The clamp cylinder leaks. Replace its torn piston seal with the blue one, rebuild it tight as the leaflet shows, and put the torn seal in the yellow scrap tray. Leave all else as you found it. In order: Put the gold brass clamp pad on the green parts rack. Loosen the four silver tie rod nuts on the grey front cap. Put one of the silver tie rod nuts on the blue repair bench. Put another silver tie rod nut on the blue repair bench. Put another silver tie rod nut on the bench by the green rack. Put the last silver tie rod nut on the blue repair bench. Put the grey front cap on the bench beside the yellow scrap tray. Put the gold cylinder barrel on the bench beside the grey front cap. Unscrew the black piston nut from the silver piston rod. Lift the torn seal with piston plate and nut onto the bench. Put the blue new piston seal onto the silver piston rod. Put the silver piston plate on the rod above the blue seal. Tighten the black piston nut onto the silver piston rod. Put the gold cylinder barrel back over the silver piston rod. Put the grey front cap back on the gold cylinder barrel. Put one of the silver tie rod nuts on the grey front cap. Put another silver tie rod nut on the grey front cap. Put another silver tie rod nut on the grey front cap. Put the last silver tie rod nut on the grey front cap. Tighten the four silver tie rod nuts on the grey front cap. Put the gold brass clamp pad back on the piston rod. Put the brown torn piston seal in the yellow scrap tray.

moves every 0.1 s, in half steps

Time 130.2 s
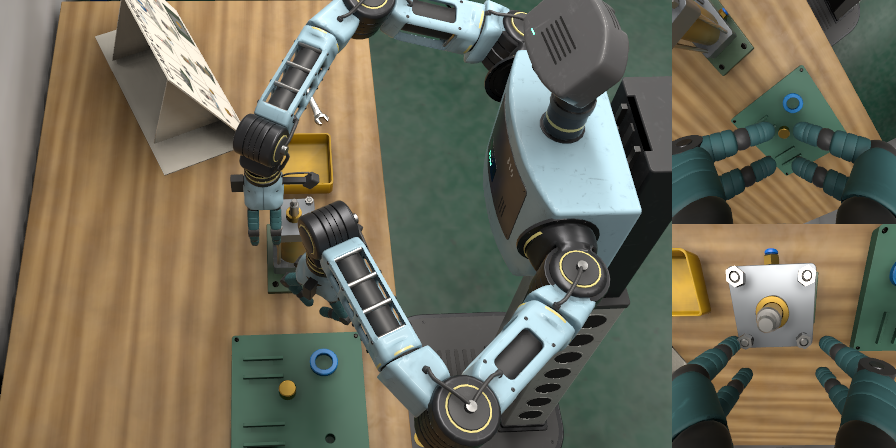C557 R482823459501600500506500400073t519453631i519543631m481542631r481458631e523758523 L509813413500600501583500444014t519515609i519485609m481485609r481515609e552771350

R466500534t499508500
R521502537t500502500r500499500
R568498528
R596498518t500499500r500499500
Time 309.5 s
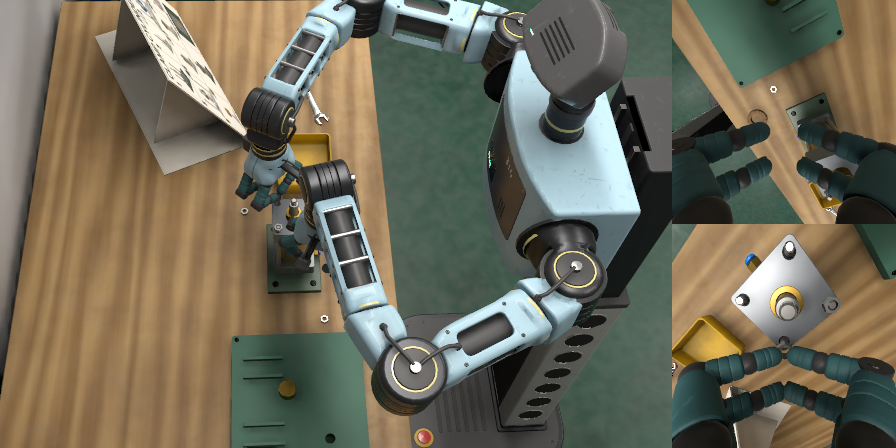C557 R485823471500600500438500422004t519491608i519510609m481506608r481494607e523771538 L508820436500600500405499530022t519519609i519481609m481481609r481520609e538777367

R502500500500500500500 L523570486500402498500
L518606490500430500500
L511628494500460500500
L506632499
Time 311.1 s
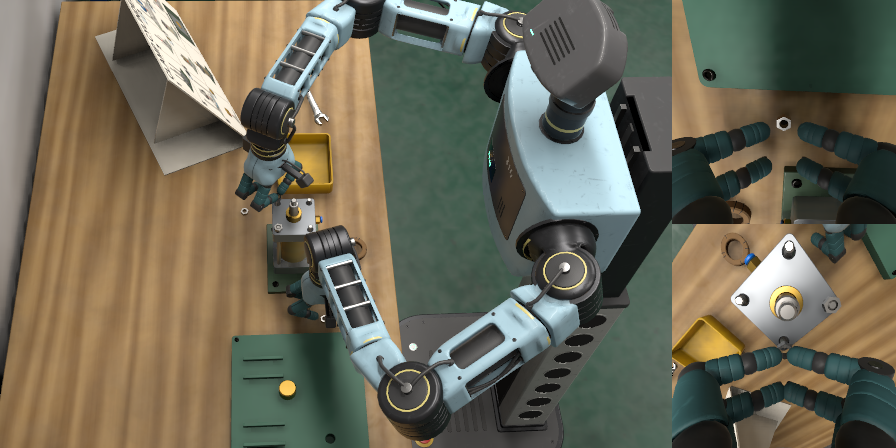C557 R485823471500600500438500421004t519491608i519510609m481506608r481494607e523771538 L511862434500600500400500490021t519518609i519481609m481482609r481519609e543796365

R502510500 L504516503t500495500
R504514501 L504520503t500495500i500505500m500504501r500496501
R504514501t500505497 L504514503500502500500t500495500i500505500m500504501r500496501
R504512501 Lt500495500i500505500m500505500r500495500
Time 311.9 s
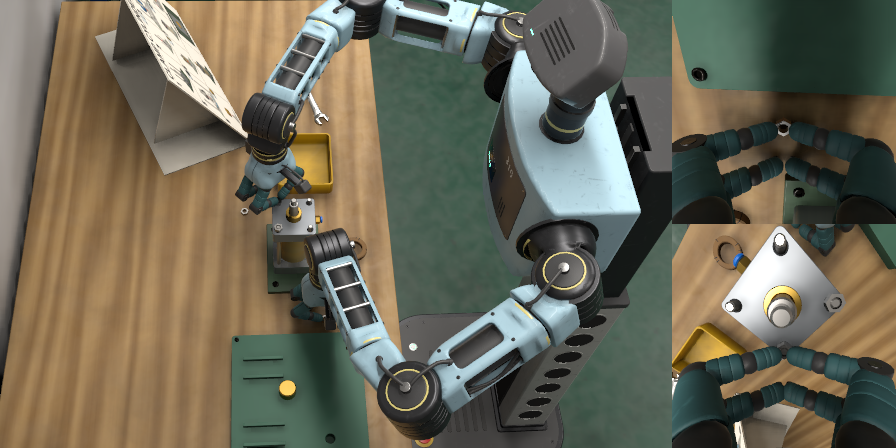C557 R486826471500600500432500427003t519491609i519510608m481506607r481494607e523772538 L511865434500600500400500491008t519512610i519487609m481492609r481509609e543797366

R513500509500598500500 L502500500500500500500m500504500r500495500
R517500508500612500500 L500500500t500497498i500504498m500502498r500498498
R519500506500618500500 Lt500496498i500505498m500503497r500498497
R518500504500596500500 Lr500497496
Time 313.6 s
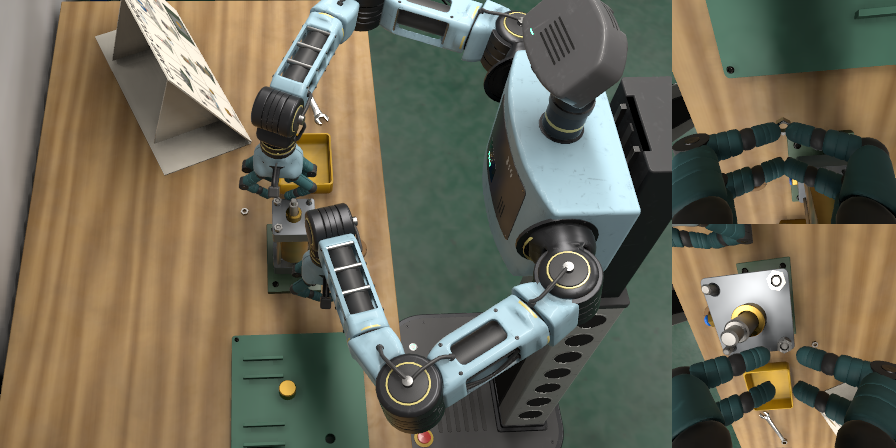C557 R489823473500600500400500505021t519481609i519518608m481517608r481483608e524770541 L511846436500600500400500505003t519509609i519490608m481495608r481506608e540789366

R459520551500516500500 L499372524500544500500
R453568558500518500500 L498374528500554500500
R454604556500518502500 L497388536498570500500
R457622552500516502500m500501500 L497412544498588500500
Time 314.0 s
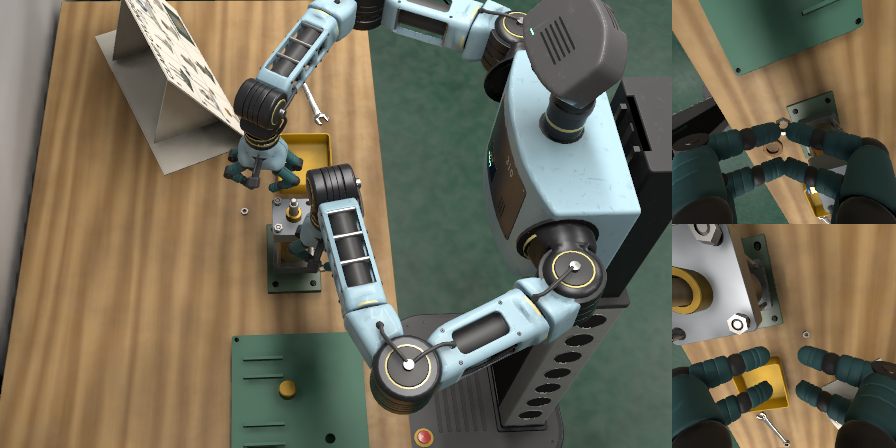C557 R481831482501600500401501514022t519481609i519519609m481518609r481482608e525774544 L510825441499600500406499535003t519509609i519490608m481495608r481506608e537780369

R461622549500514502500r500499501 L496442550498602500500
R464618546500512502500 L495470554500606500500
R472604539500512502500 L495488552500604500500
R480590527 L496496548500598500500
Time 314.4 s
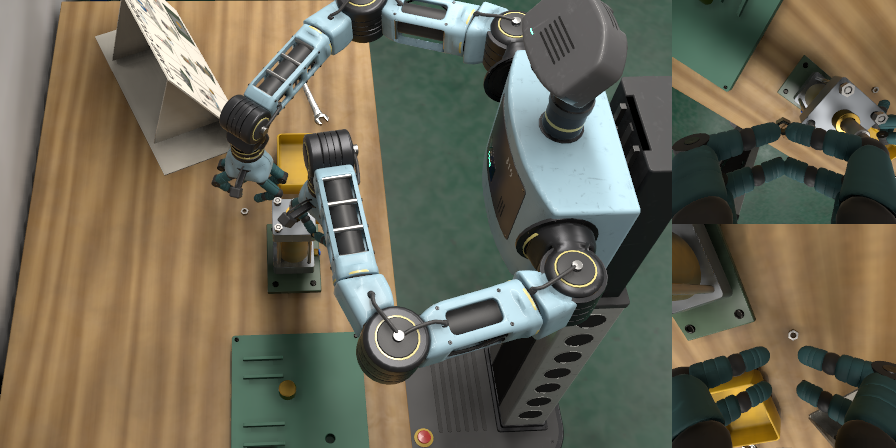C557 R475851490501600500403501522022t519481609i519519609m481519609r481481609e526783545 L509817450500600500442500582003t519509609i519490608m481495608r481506608e533776378

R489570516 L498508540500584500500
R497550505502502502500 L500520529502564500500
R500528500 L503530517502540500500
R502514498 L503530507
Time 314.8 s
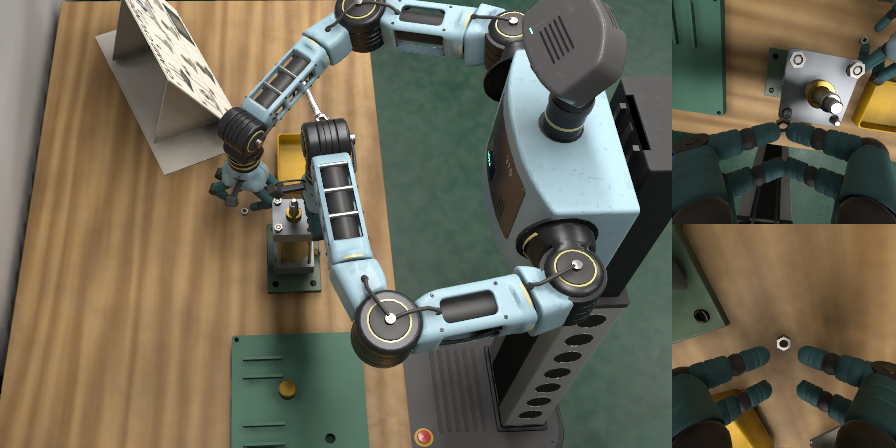C557 R473861492501600500403501524022t519481609i519519609m481519609r481481609e526787544 L508820455500600500481500598003t519509609i519490608m481495608r481506608e531777383

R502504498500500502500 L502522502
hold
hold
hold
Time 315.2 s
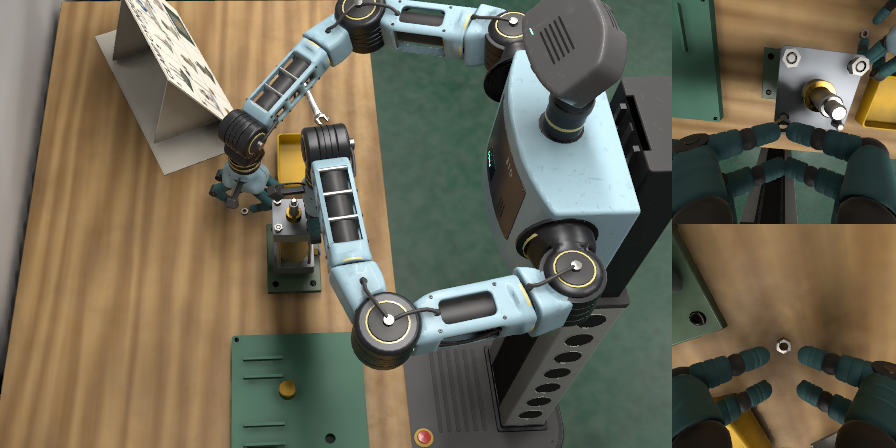C557 R473862492500600500403500524022t519481609i519519609m481519609r481481609e526787544 L508823456500600500484500599003t519509609i519490608m481495608r481506608e531778384

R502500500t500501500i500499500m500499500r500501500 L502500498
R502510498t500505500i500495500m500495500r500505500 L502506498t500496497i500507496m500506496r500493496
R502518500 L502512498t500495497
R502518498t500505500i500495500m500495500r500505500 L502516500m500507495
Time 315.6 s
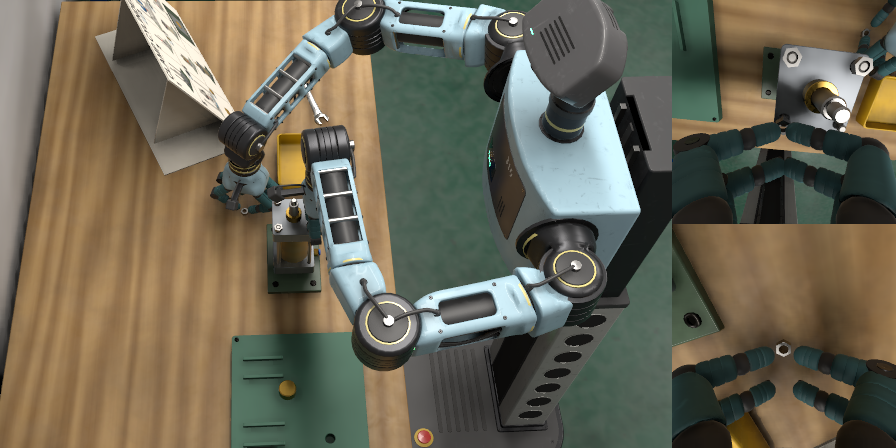C557 R473863492500600500403500524015t519485609i519516609m481516609r481484609e526788543 L508824456500600500483500599003t519509609i519490608m481495608r481506608e531779383

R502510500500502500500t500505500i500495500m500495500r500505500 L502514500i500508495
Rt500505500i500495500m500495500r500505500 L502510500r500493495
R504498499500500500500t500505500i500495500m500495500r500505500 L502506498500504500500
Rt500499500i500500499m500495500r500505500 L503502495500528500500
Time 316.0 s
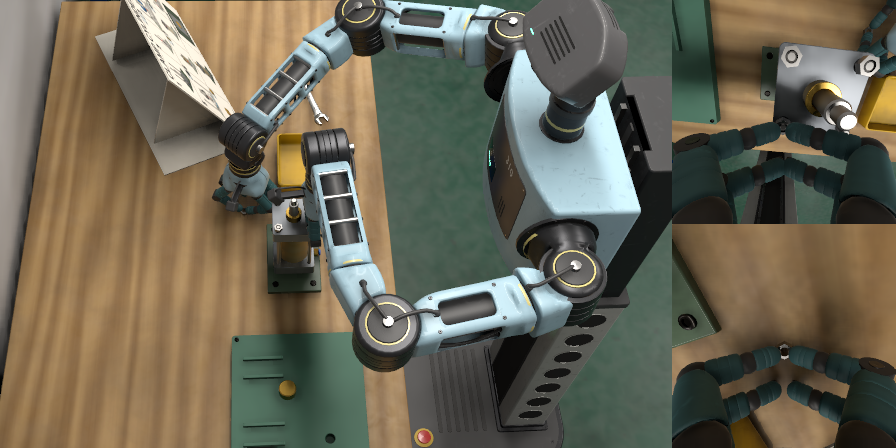C557 R473865492500600500403500525005t519490609i519511610m481510609r481490609e526788543 L508826456500600500485500599003t519509609i519489609m481495608r481506608e531780384

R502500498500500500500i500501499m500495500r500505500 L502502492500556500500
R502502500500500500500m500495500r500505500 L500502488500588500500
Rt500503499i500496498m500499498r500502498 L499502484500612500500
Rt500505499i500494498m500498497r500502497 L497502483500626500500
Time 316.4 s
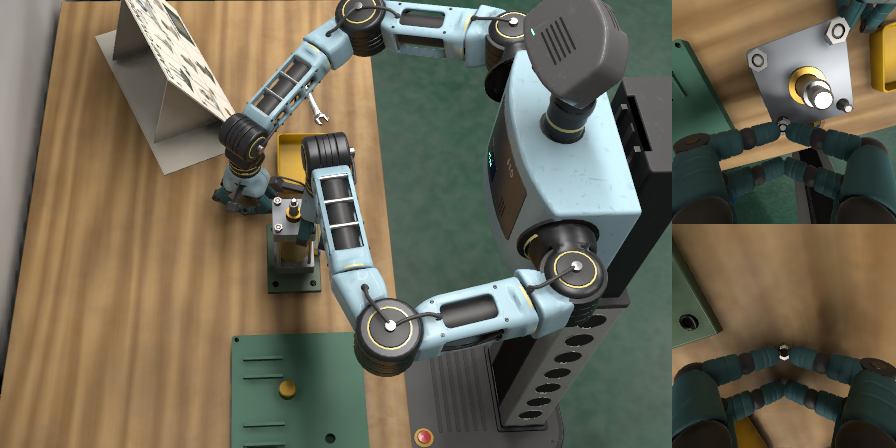C557 R473865492500600500403500525005t519490608i519511608m481507609r481494609e526789543 L508826454500600500535500594003t519509609i519489609m481495608r481506608e532779382

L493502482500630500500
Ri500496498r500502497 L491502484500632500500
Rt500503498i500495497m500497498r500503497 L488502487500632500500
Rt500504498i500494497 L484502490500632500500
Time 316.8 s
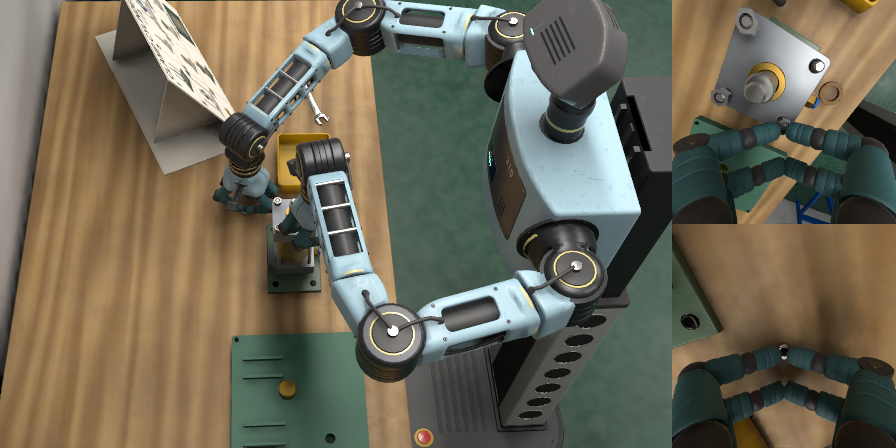C557 R473865492500600500403500525004t519491609i519510608m481506608r481494608e526788543 L506826451500600501590500543003t519509609i519489609m481495608r481506608e532779380

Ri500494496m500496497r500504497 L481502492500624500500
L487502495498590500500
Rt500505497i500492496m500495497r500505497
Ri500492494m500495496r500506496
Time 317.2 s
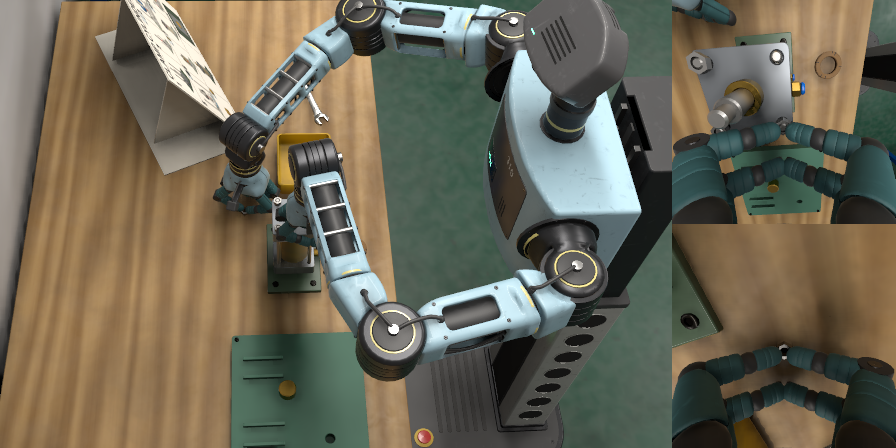C557 R473864492500600500403500525003t519491609i519510609m481506607r481494607e526788543 L504826450500600500600500496003t519509609i519489609m481495608r481506608e532778380

L500502498500504500500
hold
hold
R500490500 Lt500496498i500507496m500505497r500495497
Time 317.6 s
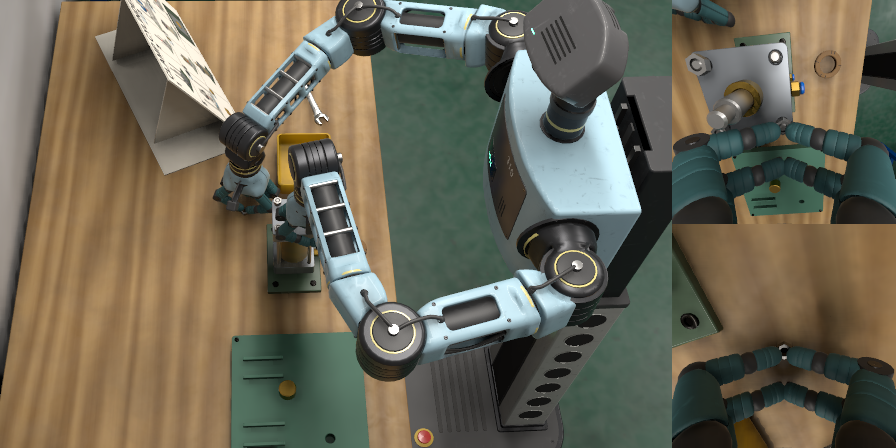C557 R473864492500600500403500525003t519491609i519510609m481506607r481494607e526788543 L504826450500600500600500496003t519509609i519489609m481495608r481506608e532778380

R502474498 Lt500499499i500502499m500502499r500498499
R511450494500496500500i500493495m500496497r500505497 Lt500501500i500499500m500499500r500501500
R523430486500492500500 L500500498t500503500i500496500m500497500r500503500
R540410475500484500500i500493496r500504497 L502486498t500505500i500494500m500495499r500505499
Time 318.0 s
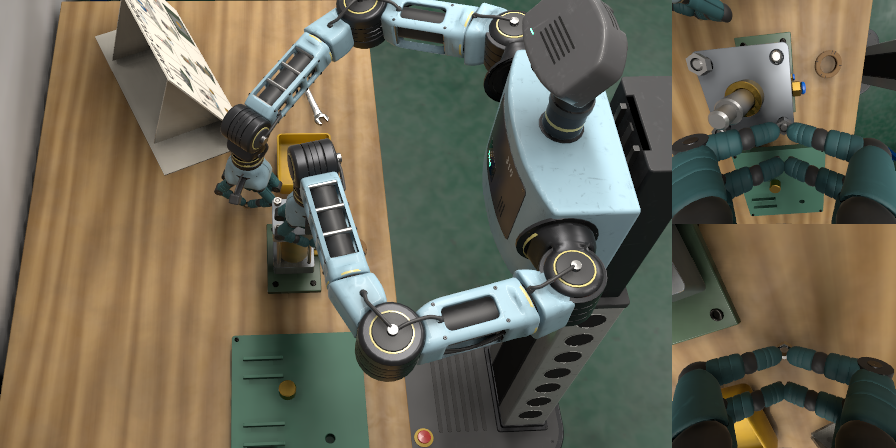C557 R475856491500600499402500522003t519491609i519510609m481506607r481494608e526786545 L504826450500600500600500496007t519511609i519488609m481492609r481508609e532779380

R554398468500480500500 L503472496t500511501i500490501m500488500r500511500
R561388463500476500500 L506456479t500509500i500494500
R565386462502474498500e500448508 L510454453t500505500i500497500
R565384460502474498500e498444498 L515460419t500501500
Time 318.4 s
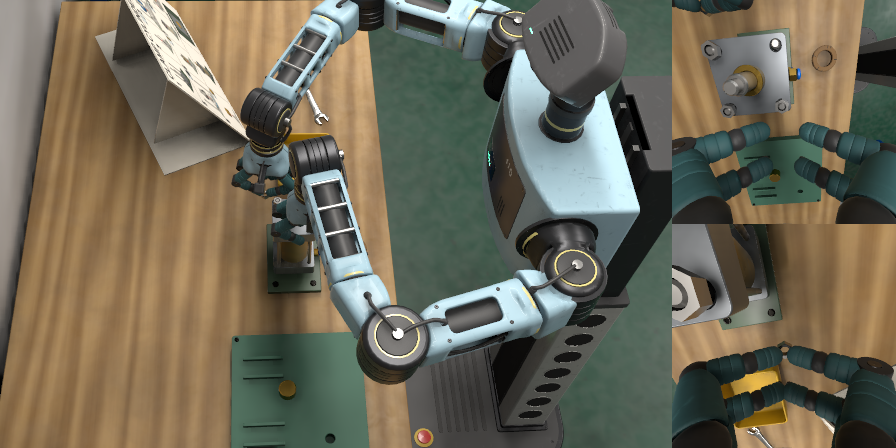C557 R483840486499600499401499510003t519491609i519510609m481506607r481494608e527778549 L504820448500600500600500496023t519520609i519481609m481482609r481517609e533776377

R566388458502474498500 L517474395t500499500
R570402455500472498500 L519482379r500501500
R573420454500470498500 L519486375e562496407
R570452457500472498500 L518488383e564494415
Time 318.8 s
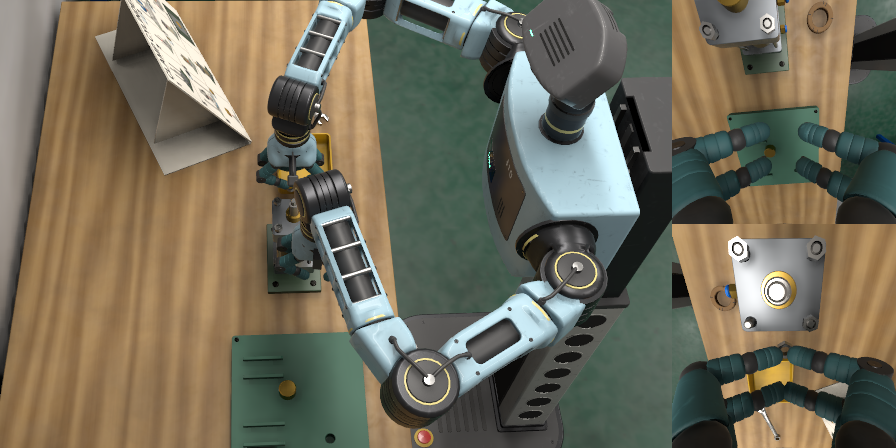C557 R496822477499600500400499492003t519492609i519510610m481506607r481494608e527770548 L507816426500600501600500496022t519519609i519481609m481481609r481519609e541776362

R560478465500476498500 L518488393e564494425
R539504477 L516492411e554496444
R520514490t500503498i500492494m500496498 L513494429
R507516497500498498500 L508496449
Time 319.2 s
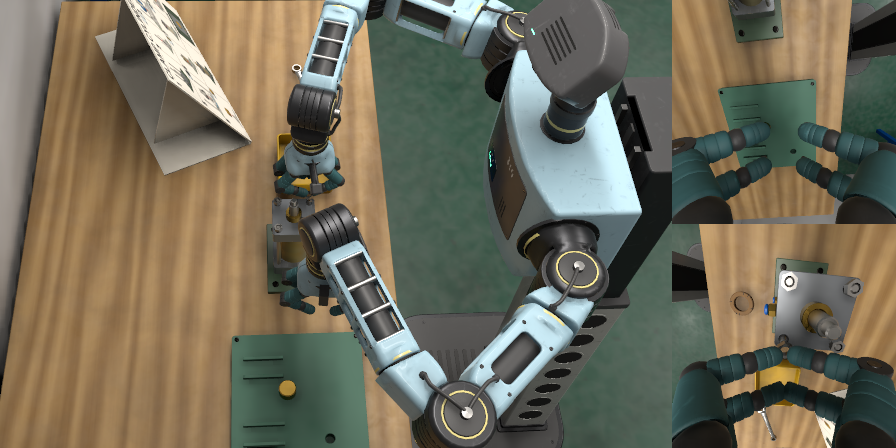C557 R502822474499600500401499484003t519492609i519510610m481506607r481494608e526768547 L509815413500600501600500496022t519519609i519481609m481481609r481519609e552775351

L506496469
L506496483
hold
L502498498
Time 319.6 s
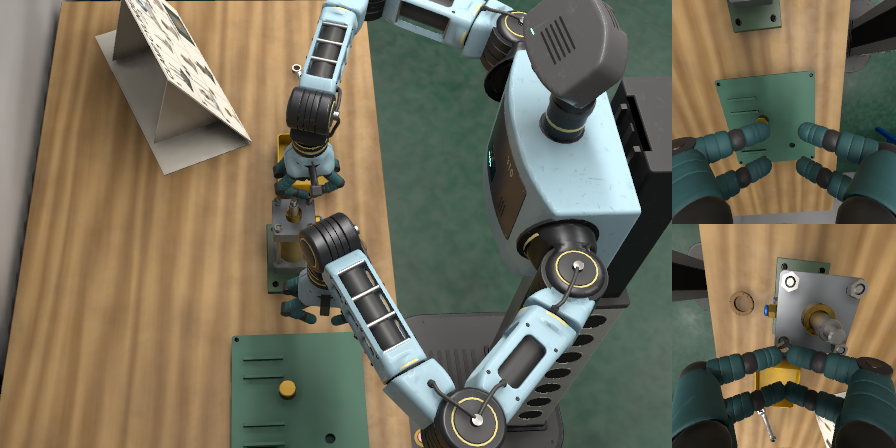C557 R502823474500600500401500484003t519491609i519510609m481506608r481494608e526769546 L510815408500600500600500496022t519519609i519481609m481481609r481519609e555775348

hold
hold
hold
hold
L501500504
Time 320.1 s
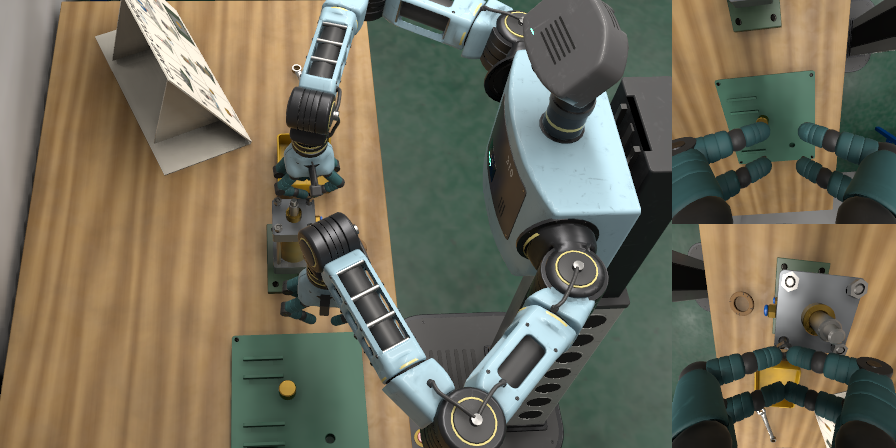C557 R502823474500600500401500484003t519491609i519510609m481506608r481494608e526769546 L510815408500600500600500496022t519519609i519481609m481481609r481519609e555775348

hold
hold
hold
hold
R504504503t500504497i500491493m500495496r500505496
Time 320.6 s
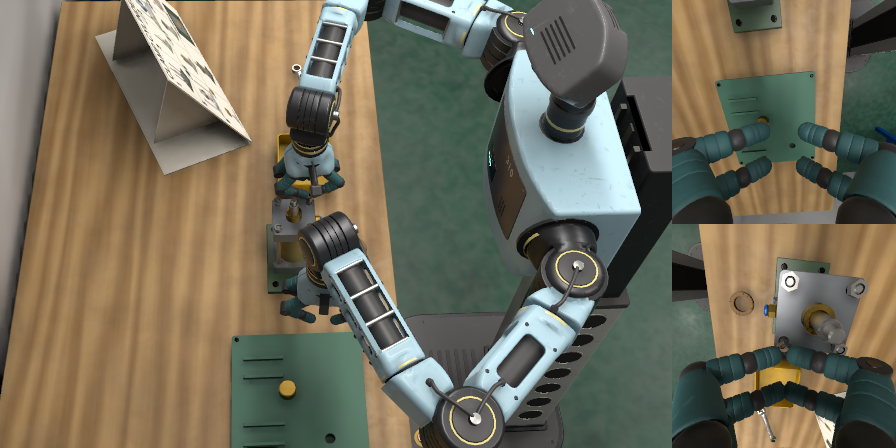C557 R502823474500600500401500484003t519491609i519510609m481506608r481494608e526769546 L510815409500600500600500496022t519519609i519481609m481481609r481519609e554775348

R504510503
R504516503
R504514501t500505497
R502510500
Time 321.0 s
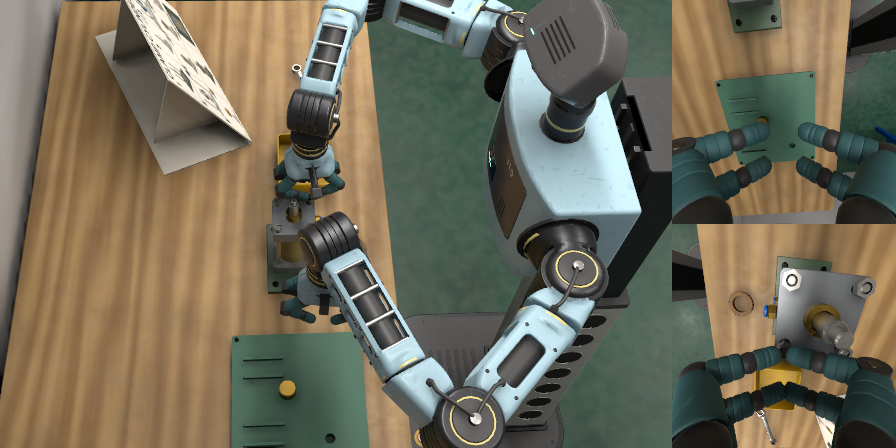C557 R502825474500600500401500484003t519491609i519510609m481506607r481494607e526770546 L510815408500600500600500496022t519519609i519481609m481481609r481519609e554775348

R502506500500504500500
R506504501500526500500
R510502502500556500500
R514502501500588500500
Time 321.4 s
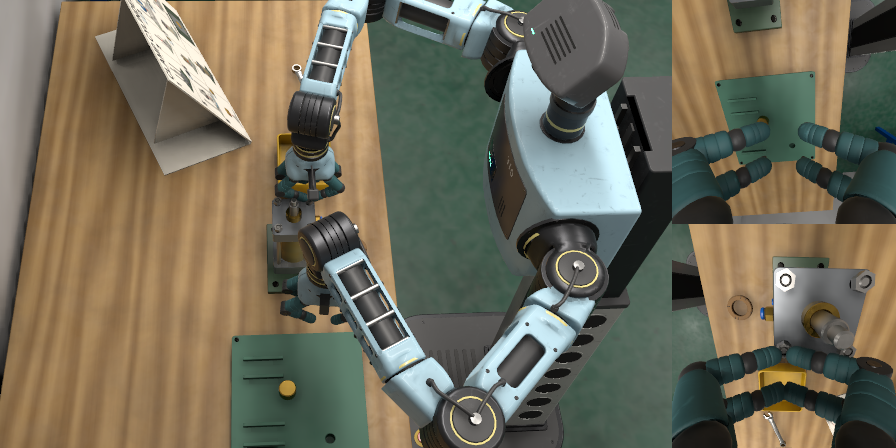C557 R503826474500600500400500496003t519491609i519510609m481506607r481494607e526770547 L510815409500600500600500496022t519519609i519481609m481481609r481519609e554775348

R516502499500612500500
R519502496500626500500
R518502493500630500500
R517502489500632500500
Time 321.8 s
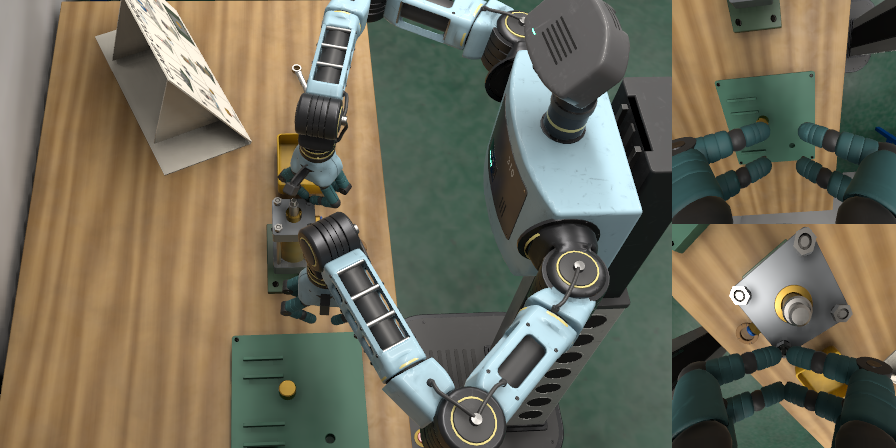C557 R506826473500600500420500560003t519490609i519510609m481506607r481494607e526770547 L510815408500600500600500496022t519519609i519481609m481481609r481519609e554775348

R515502487500632500500
R511502484500632500500
R508502481500624500500
R507500487500590500500
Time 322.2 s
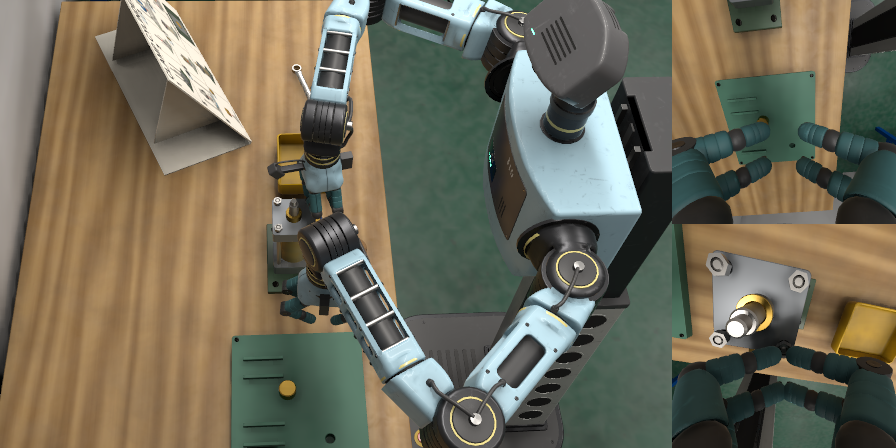C557 R507826470500600500483500599003t519490609i519510609m481506607r481494607e525770544 L510815408500600500600500496022t519519609i519481609m481481609r481519609e554775348

R504500493
hold
L504498501
hold
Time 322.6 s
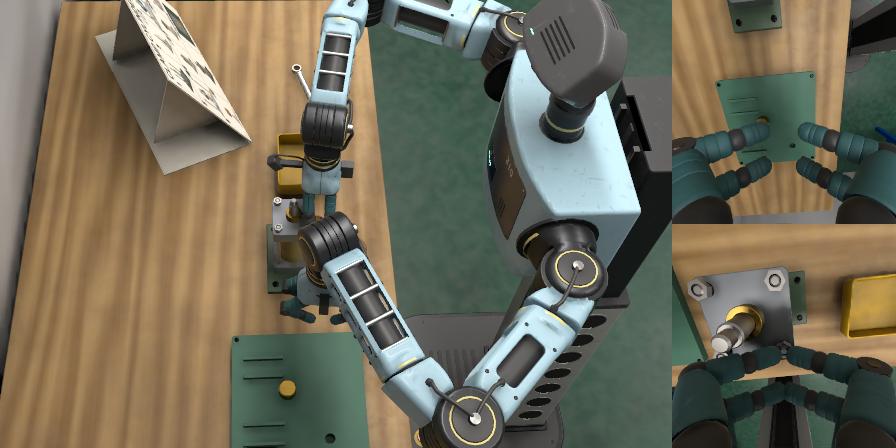C557 R508826469500600500504500600003t519491609i519510609m481506607r481494607e525770543 L510815409500600500600500496022t519519609i519481609m481481609r481519609e554775348

hold
Lt500505507i500495507m500495507r500505507
Lt500519518i500480518m500480518r500520518
Lt500534521i500464521m500464521r500536521
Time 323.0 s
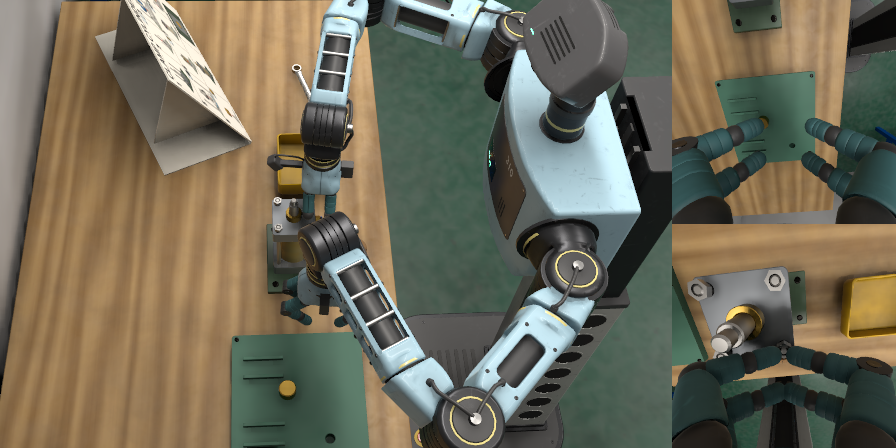C557 R508826469500600500504500600003t519491609i519510609m481506607r481494607e525770543 L510815408500600500600500496035t519526618i519475617m481475617r481525617e554775348

Lt500538513i500464515m500463515r500537515
Li500471505m500471505r500529505
Lt500513500
Rm500496496r500504496 Lt500505500
